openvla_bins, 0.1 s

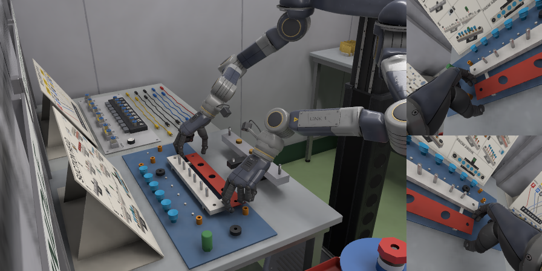R -36 57 1250, 1 90 43, -96 13 -25, 58, tips 15 10 124, 24 84 126, 7 83 125, -10 41 66, -21 39 59. L 100 179 992, 1 90 44, 82 -25 51, 58, tips 15 -10 124, 24 -83 126, 7 -83 125, -10 -40 66, -21 -39 59. Base. Camera 625, -3 -89 -45

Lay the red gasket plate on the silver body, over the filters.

128 128 128 128 128 128 151 128 130 128 128 126 128 128 126 128 128 128 128 128 128 128 128 128 128 128 128 128 150 128 126 128 128 130 128 128 130 128 128 128 128 128 128 128 128 128 128
